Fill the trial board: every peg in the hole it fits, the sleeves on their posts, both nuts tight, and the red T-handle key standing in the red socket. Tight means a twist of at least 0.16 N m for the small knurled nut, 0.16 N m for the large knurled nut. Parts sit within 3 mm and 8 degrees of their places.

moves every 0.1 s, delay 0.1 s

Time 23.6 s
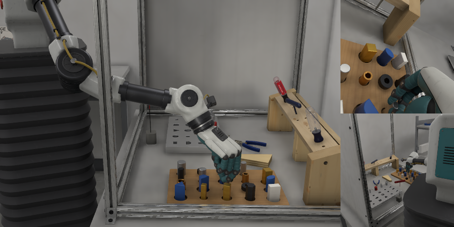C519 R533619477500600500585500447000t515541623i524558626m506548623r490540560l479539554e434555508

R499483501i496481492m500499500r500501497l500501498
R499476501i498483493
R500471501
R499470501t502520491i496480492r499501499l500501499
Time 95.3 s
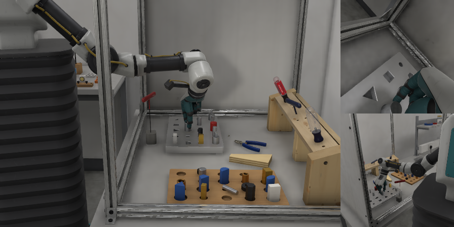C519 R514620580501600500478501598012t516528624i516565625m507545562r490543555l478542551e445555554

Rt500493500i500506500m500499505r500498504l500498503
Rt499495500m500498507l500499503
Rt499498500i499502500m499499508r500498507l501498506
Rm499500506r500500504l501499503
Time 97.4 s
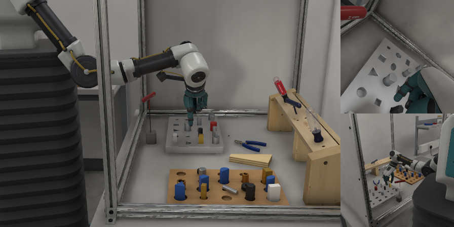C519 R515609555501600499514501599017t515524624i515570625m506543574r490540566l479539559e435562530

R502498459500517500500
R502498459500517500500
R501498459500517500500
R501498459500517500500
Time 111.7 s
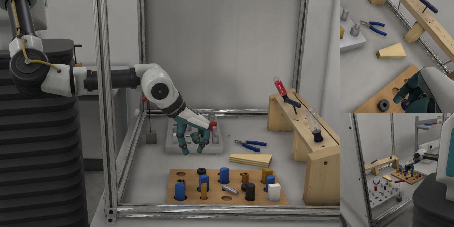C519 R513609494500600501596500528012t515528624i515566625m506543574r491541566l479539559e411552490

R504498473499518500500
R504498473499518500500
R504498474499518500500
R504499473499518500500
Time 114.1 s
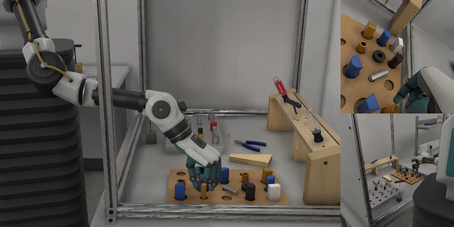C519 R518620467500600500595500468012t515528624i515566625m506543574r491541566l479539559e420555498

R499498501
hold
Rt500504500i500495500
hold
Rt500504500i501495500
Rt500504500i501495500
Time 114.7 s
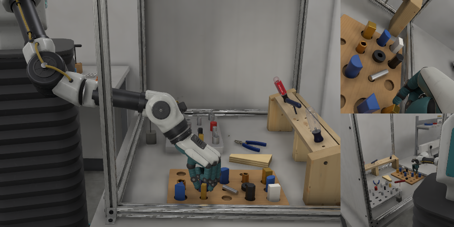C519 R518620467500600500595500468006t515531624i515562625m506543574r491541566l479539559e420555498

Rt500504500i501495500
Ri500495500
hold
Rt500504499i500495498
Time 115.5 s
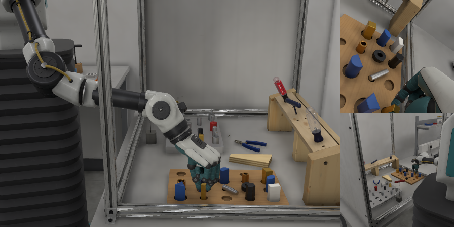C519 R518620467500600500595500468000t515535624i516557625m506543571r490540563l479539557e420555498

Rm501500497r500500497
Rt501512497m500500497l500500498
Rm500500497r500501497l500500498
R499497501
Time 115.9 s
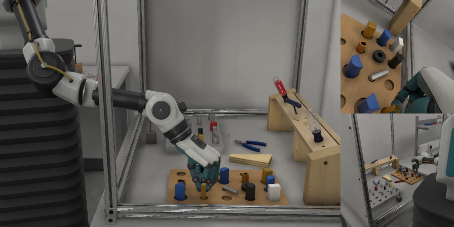C519 R518620467500600500595500468000t515535624i516557625m506544568r490541560l479540554e420555498

R499490501m500500497r500501497l500501498
R499482500
R499473500m500500497r500501498l500501498
R500468502500499500500
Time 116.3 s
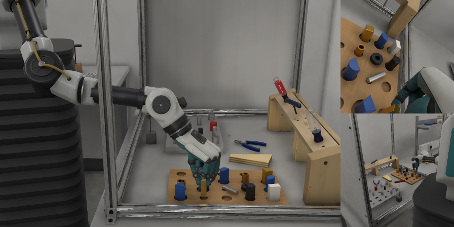C519 R518614467500600500595500468000t515535624i516557625m507544565r490542557l478541552e418553495

R499471509500496500500
R498477517500491500500t502512496m500501498r500501499l500501500
R497487524500488500500
R498493527500485500500
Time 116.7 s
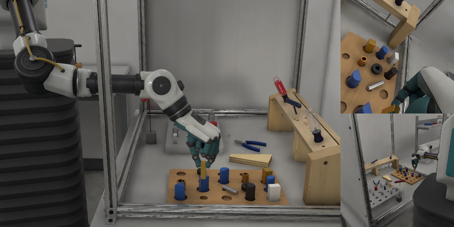C519 R518605473500600500598500478001t515535624i516557625m507545563r490543556l478542551e414550490

R497498531500483500500
R497498534500482500500
R497499535501482500500
R497499534501482500500
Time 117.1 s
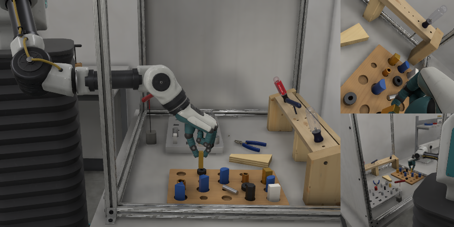C519 R517605486500600500600500504001t515535624i516557625m507545562r490543556l478542551e413552491

R497498535500482500500
R497498536500482500500
R498498535500482500500
R498498535500481500500
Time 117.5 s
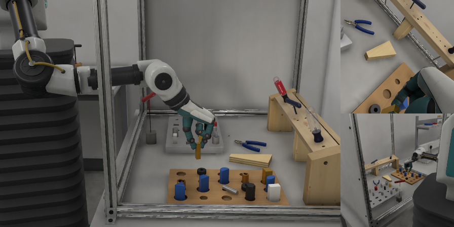C519 R517605500500600499596500530001t515535624i516557625m507545562r490543556l478542551e414555494

R498498535501481500500
R497498534501482500500
R497498534500482500500
R497498534500482500500
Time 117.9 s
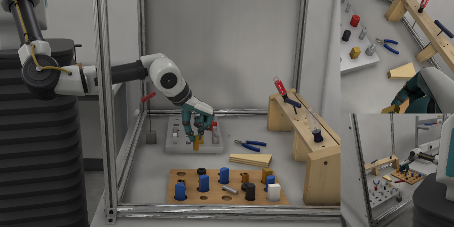C519 R516605515501600500584500554001t515535624i516557625m507545562r490543556l478542551e417558500

R498498535500482501500
R498498535500482501500
R498499535500482500500
R497498534500482500500
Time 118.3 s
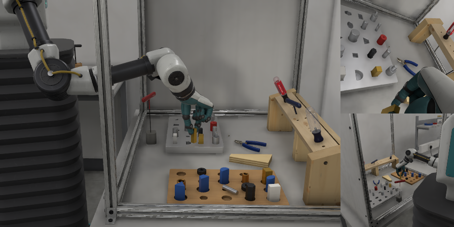C519 R515605529500600500567500574001t515535624i516557625m507545562r490543556l478542551e422562509

R497498534500482500500
R497497534500482500500
R497498534500482500500
R497498535501481500500
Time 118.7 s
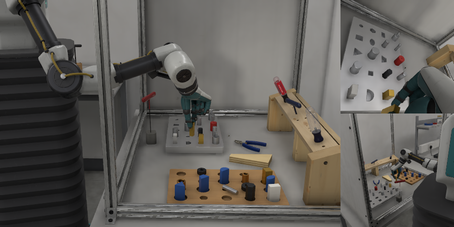C519 R515605543501600500545500589001t515535624i516557625m507545562r490543556l478542551e427564520

R497498534500482500500
R497498534500482500500
R497498532500483500500
R497498530500484500500
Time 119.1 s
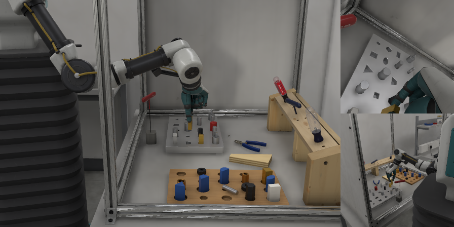C519 R514605557501600500520500598001t515535624i516557625m507545562r490543556l478542551e433563532

R497503526500486500500
R497510520500489501500
R498514511
R499515505500498500500
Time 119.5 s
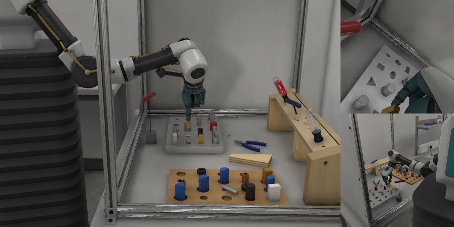C519 R513609566499600500504500600001t515535624i516557625m507545562r490543556l478542551e437562540

R499514501
R499512500
R499506500
R499501501
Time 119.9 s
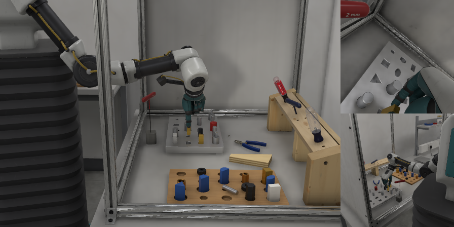C519 R513614566500600500504500600001t515535624i516557625m507545562r490543556l478542551e437562541

hold
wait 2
R498499501
R497499501499501499500
R497500502499502499500
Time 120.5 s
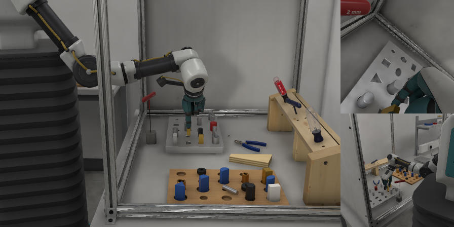C519 R513615566500600500504500600001t515535624i516557625m507545562r490543556l478542551e437563541

R497500502
R498500501
R498501500
R499503500
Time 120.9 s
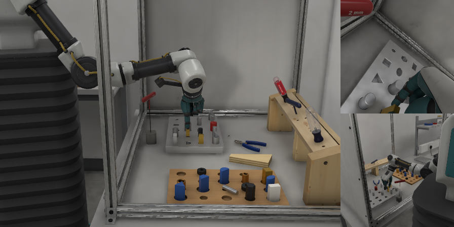C519 R513616566501600499506501600001t515535624i516557625m507545562r490543556l478542551e436563541

R499504501
R499504501
R499505501
R499505501
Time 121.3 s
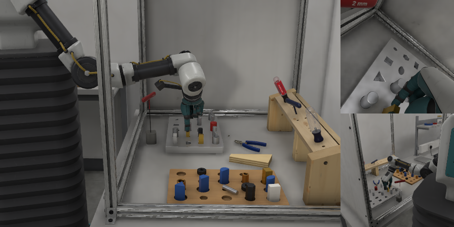C519 R513618566500600499506501600001t515535624i516557625m507545562r490543556l478542551e436563542

R499505501
hold
hold
hold
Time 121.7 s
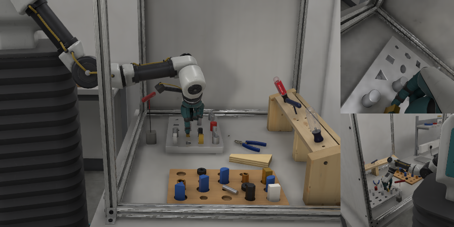C519 R513620566501600499506501600001t515535624i516557625m507545562r490543556l478542551e436563542

R499500501t500509497i501492498
Rt500503499i500497499
Rt500499500i500501500
Rt500497500i499503500
Rt500495500i499505500
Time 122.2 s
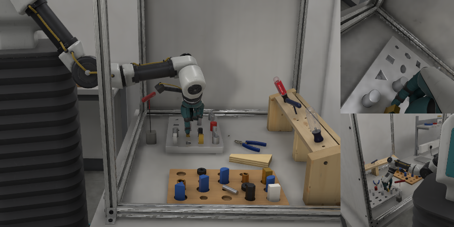C519 R513620566501600499506501600003t515533624i516558625m507545562r490543556l478542551e436563542

hold
Rt500498500m500500501r500500501l500500501
Rt500499500i500502500m500499505r500499502l501498503
Ri500502500m500497506r500498506l501497504
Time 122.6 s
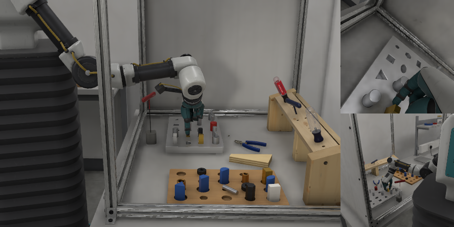C519 R513620566501600499506501600009t515529624i515562625m507545563r490543557l478542552e436563542

R499498500m500499507r500499504l500499504
Rm500500504l500499502
Rm500500503r500498503l500500502
Rm500500502r500498504
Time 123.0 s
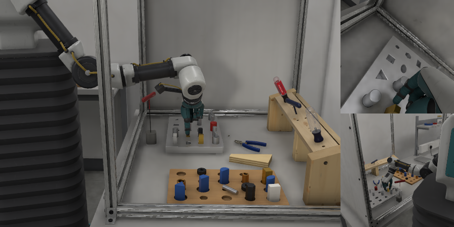C519 R513620566501600499506501600010t515529624i515564625m507543570r490541561l478540556e436563542

R499497501t500493500i500506500m500500502l501500502
R499490501m500500502r500500502
R498483500500501500500i500506500m499500502r500501501l500500502
R498475498500502500500m499500502r500501501l500500502
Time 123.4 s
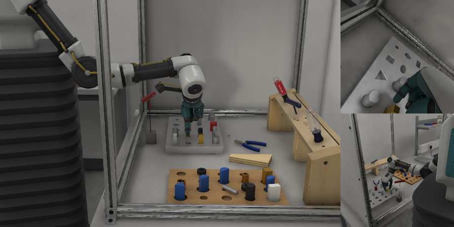C519 R513618566501600499506501600018t515524624i515569625m507543572r490539565l479539558e435563542

R498471495500504500500m500501502
R498478490500508500500m500501501
R498489484500511500500
R497496478500515500500
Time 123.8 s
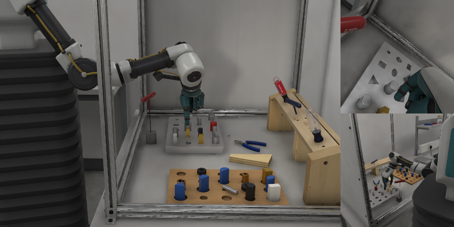C519 R512609563501600499514501599020t515522624i515572625m506543574r490540566l479539560e432565536

R497498476500517500500
R497499475500518500500
R497498474500518500500
R497498473500518500500
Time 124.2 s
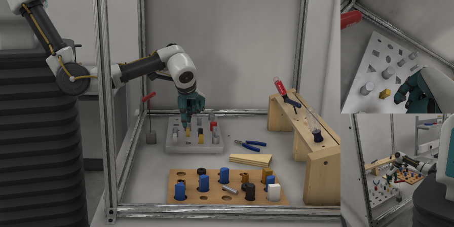C519 R511609552500600499538501592020t515522624i515572625m506543574r490540566l479539560e425567526

R497499473500518500500
R497499474500518499500
R497499474500518499500
R497498475500517500500
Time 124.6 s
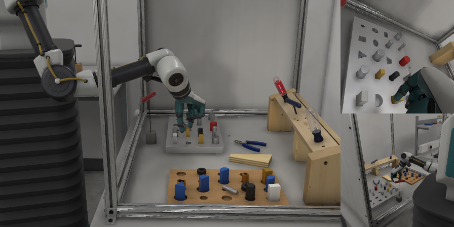C519 R510609541501600499561500579020t515522624i515572625m506543574r490540566l479539560e418566516

R497498475500517500500
R498499475500518500500
R498500474500518500500
R498499474500518500500
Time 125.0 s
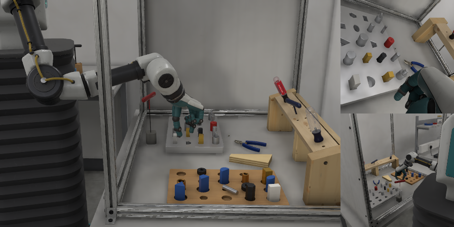C519 R509609530500600500579500561020t515522624i515572625m506543574r490540566l479539560e412565507

R497499474499518499500
R497498475499518499500
R497499475500518500500
R498498474500518500500
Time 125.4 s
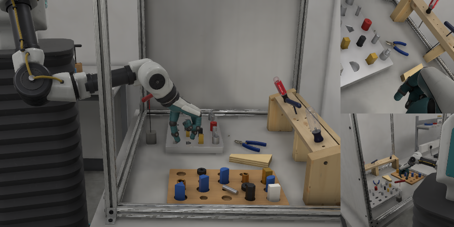C519 R508609518501600500593500538020t515522624i515572625m506543574r490540566l479539560e406562501

R497499474499518500500
R497499474499518500500
R498499474500518500500
R498499474500518500500
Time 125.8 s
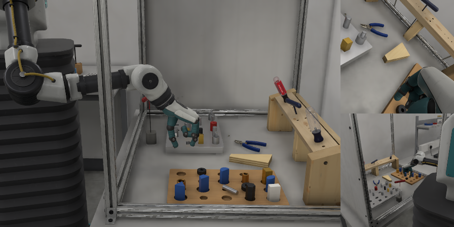C519 R507609507500600500599500512020t515522624i515572625m506543574r490540566l479539560e403559496

R498499474499518500500
R498499474499518500500
R498498474500518500500
R498498474500518500500
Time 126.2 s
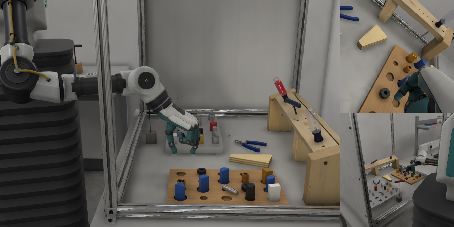C519 R506609496500600500599500486020t515522624i515572625m506543574r490540566l479539560e402557493

R498499474499518500500
R497499474499518500500
R497498474500518500500
R498498475500518500500
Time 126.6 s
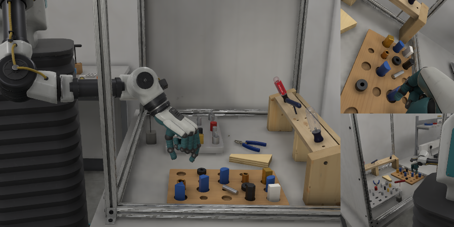C519 R505609484500600500592500460020t515522624i515572625m506543574r490540566l479539560e402555490

R498499475499518500500
R498499475499518500500
R498499476500517500500
R499500479500515500500
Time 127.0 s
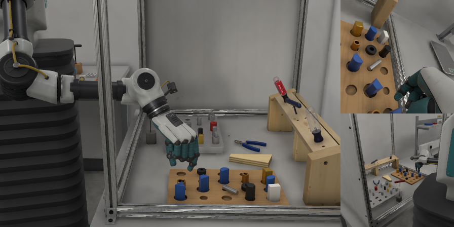C519 R505609473500600500578500438020t515522624i515572625m506543574r490540566l479539560e404554490

R498503484500512500500
R499507492499507500500
R499511498
R500508501
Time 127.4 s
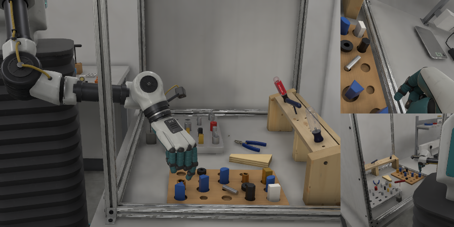C519 R504612467500600500568500427020t515522624i515572625m506543574r490540566l479539560e406556492

hold
R500498501500500500500
R499498501
hold
R499499501
R500502500
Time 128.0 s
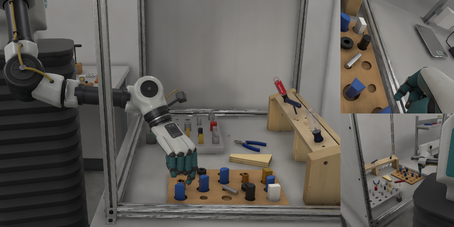C519 R504613467500600500568500427020t515522624i515572625m506543574r490540566l479539560e406556493

R500505500
R500506500
R500506501
R500506501
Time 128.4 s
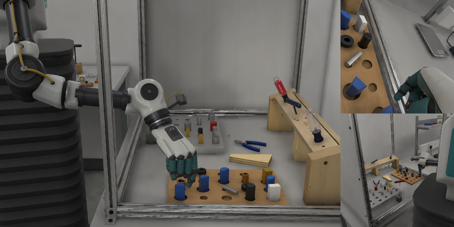C519 R504616467500600500568500427020t515522624i515572625m506543574r490540566l479539560e407557495

R500505501
R500505501
R500505501
hold
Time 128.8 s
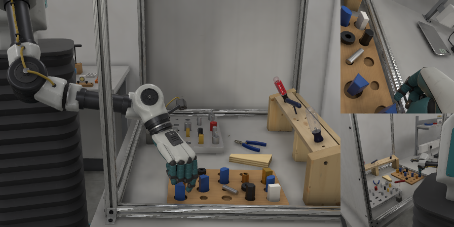C519 R504619467500600500569500427020t515522624i515572625m506543574r490540566l479539560e408559497

hold
hold
Rt500504500i499496500
hold
Rt500504500i500495500
